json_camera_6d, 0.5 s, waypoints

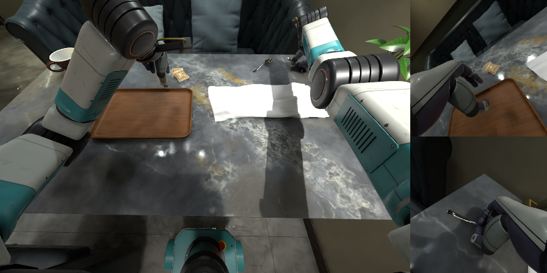R 427 -327 646, -10 33 94, 98 -11 15, 0, tips 17 37 105, 20 55 103, 6 36 86, -8 31 78, -18 32 71. L -123 -184 417, -2 41 91, 15 90 -40, 40, tips 15 -20 122, 24 -75 123, 6 -75 123, -9 -31 78, -18 -33 71. Camera 373, 0 -53 -85
{"right": {"position": [0.427, -0.327, 0.646], "rotation": [-0.150, -0.937, 0.316, 0.983, -0.107, 0.148], "gripper": 0.000, "thumb": [0.017, 0.037, 0.105], "index": [0.020, 0.055, 0.103], "middle": [0.006, 0.036, 0.086], "ring": [-0.008, 0.031, 0.078], "little": [-0.018, 0.032, 0.071]}, "left": {"position": [-0.123, -0.184, 0.417], "rotation": [0.988, -0.131, 0.083, 0.153, 0.904, -0.400], "gripper": 0.040, "thumb": [0.015, -0.020, 0.122], "index": [0.024, -0.075, 0.123], "middle": [0.006, -0.075, 0.123], "ring": [-0.009, -0.031, 0.078], "little": [-0.018, -0.033, 0.071]}}

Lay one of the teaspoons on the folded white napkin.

{"right": {"position": [0.428, -0.326, 0.645], "rotation": [-0.150, -0.937, 0.316, 0.983, -0.107, 0.148], "gripper": 0.001, "thumb": [0.018, 0.041, 0.102], "index": [0.021, 0.050, 0.101], "middle": [0.006, 0.033, 0.079], "ring": [-0.008, 0.029, 0.071], "little": [-0.016, 0.030, 0.063]}, "left": {"position": [-0.123, -0.184, 0.417], "rotation": [0.988, -0.130, 0.082, 0.152, 0.904, -0.400], "gripper": 0.041, "thumb": [0.015, -0.019, 0.122], "index": [0.024, -0.075, 0.123], "middle": [0.006, -0.075, 0.123], "ring": [-0.009, -0.031, 0.078], "little": [-0.018, -0.033, 0.071]}}
